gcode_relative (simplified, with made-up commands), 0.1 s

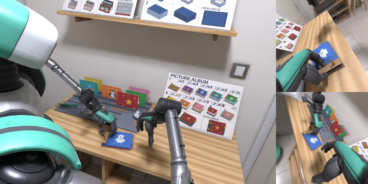R 448 16 167, -1 -2 -100, 13 99 -2, 86, tips 16 -4 124, 24 97 126, 6 97 125, -10 41 66, -21 39 60. L 382 251 27, -2 -9 -100, -80 59 -3, 15, tips 14 -30 124, 23 -60 125, 6 -61 125, -10 -43 55, -22 -41 51. Base. Camera 74 -478 679, 49 75 -45, 86 -51 8

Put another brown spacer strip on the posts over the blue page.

T1 G91 G1 X0.0 Y0.0 Z0.0 A0.0 B0.0 C0.0 S85.5
T2 G91 G1 X-0.2 Y-0.8 Z0.3 A0.0 B0.0 C0.0 S15.2
T2 M100 (thumb) 0.0 4.1 1.0
T2 M100 (index) -0.1 -3.1 0.9
T2 M100 (middle) 0.0 -3.0 1.0
